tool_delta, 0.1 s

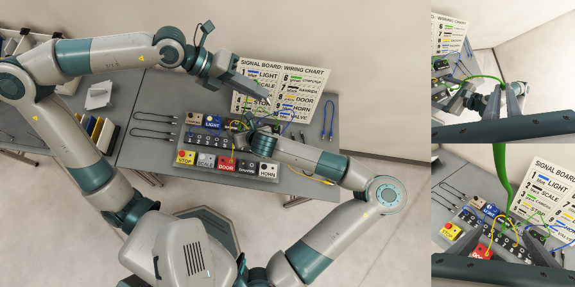R 105 893 392, -16 82 55, 96 0 28, 100. L 119 550 344, 85 51 -14, 46 -85 -26, 13. Base. Camera 1157, 0 94 35, 100 0 0

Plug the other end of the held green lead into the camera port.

R539504515500501500460 L501499499500500500487 B500500500
